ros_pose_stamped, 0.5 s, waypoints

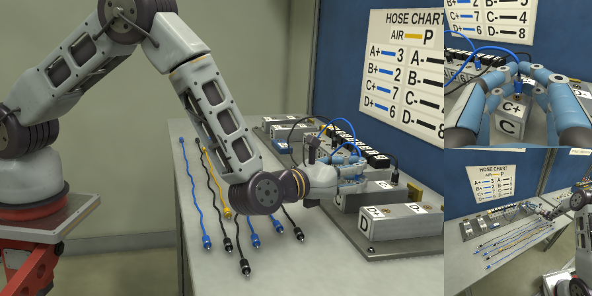R 337 -746 100, 65 -76 -1, -75 -65 8, 0, tips 18 -6 147, 18 7 147, -18 12 147, -18 -13 146. Base. Camera -469 -620 402, 93 18 -32, 19 -98 0
pose: {position: {x: 0.3367, y: -0.7458, z: 0.1003}, orientation: {x: 0.657, y: -0.270, z: 0.628, w: 0.317}}
gripper: {position: 0.0000}
thumb: {thumb_x: 0.0181, thumb_y: -0.0061, thumb_z: 0.1472}
index: {index_x: 0.0184, index_y: 0.0072, index_z: 0.1469}
middle: {middle_x: -0.0184, middle_y: 0.0120, middle_z: 0.1466}
ring: {ring_x: -0.0184, ring_y: -0.0134, ring_z: 0.1462}
base: {forward: 0.0000, left: 0.0000, turn_left: 0.000}

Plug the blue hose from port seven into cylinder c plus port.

pose: {position: {x: 0.3363, y: -0.7458, z: 0.0839}, orientation: {x: 0.657, y: -0.271, z: 0.628, w: 0.316}}
thumb: {thumb_x: 0.0181, thumb_y: 0.0011, thumb_z: 0.1437}
index: {index_x: 0.0184, index_y: -0.0023, index_z: 0.1425}
middle: {middle_x: -0.0184, middle_y: 0.0036, middle_z: 0.1432}
ring: {ring_x: -0.0184, ring_y: -0.0066, ring_z: 0.1437}
